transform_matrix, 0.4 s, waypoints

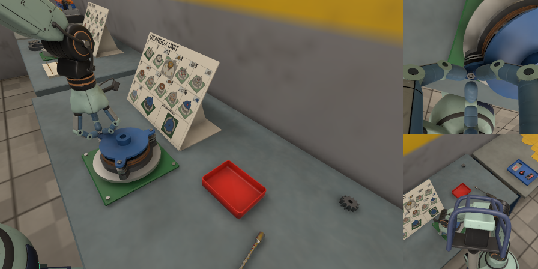R 236 255 86, -1 0 -100, 19 -98 0, 15, tips 0 -15 133, 13 8 133, -13 8 133. Base. Camera 350 -281 465, 28 73 -62, 94 -33 3
matrix: 0.982 0.191 -0.006 0.236 0.191 -0.982 -0.002 0.255 -0.006 0.001 -1.000 0.086; gripper: 0.015; thumb: 0.000 -0.015 0.133; index: 0.013 0.008 0.133; middle: -0.013 0.008 0.133
base: 0.000 0.000 0.000

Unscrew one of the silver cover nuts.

matrix: 0.973 0.230 -0.005 0.237 0.230 -0.973 -0.003 0.255 -0.006 0.002 -1.000 0.087; gripper: 0.004; thumb: 0.000 -0.009 0.133; index: 0.008 0.005 0.133; middle: -0.009 0.005 0.133
